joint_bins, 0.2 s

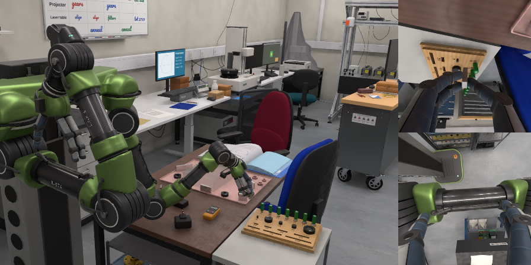R joints 2 78 132 1 111 -1, 252 -229 1261, 0 0 -100, 100 0 0, 126, tips 0 -75 146, 12 74 147, -12 74 147. L joints 41 11 123 -19 -84 -120, 479 568 873, 52 10 -85, -11 99 5, 4, tips 0 11 145, 12 -11 147, -12 -10 147. Torso joints 469. Base. Camera 978 -837 1586, -45 84 -29, 88 48 3

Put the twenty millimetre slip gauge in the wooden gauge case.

128 128 128 128 128 128 255 128 128 128 128 128 128 128 128 128 113 121 121 123 141 136 0 128 128 128 128 129 127 128 128 128 128 128 128 128
